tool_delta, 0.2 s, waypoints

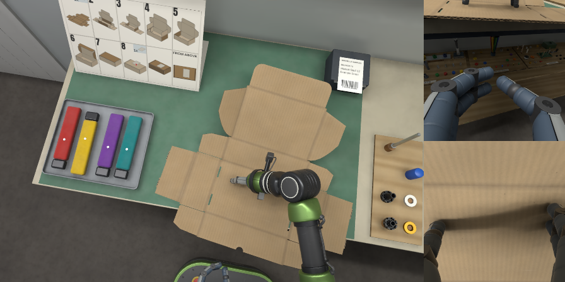R 146 984 121, 2 100 6, 98 -1 -20, 126, tips 0 -74 145, 12 74 147, -12 75 146. L 33 1031 -125, 45 34 82, 88 0 -48, 4, tips 0 11 145, 12 -10 146, -12 -10 147. Base. Camera 1760, 1 97 26, 100 -1 0

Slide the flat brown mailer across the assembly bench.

R485494504500499494491t500501501i500500500m500495502 L500500500500500500500i500500500m500500500 B500500500
